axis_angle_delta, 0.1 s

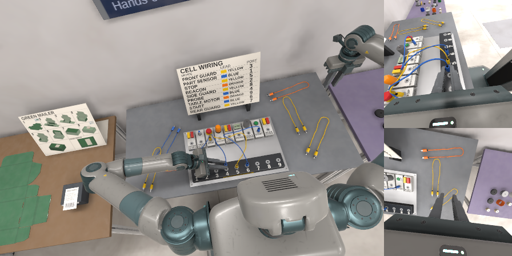R 602 -481 278, 0 0 -100, 0 -100 0, 26. L 362 65 104, 0 -75 -67, -100 0 1, 14. Base. Camera 29 108 1163, 47 7 -88, -13 -98 -15

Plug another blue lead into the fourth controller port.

right position: 0.0 0.0 0.0
left position: -0.1 -0.2 -1.8; rotation: 0.53 -0.73 0.43 0.3; gripper: 0.0
base: 0.0 0.0 0.0
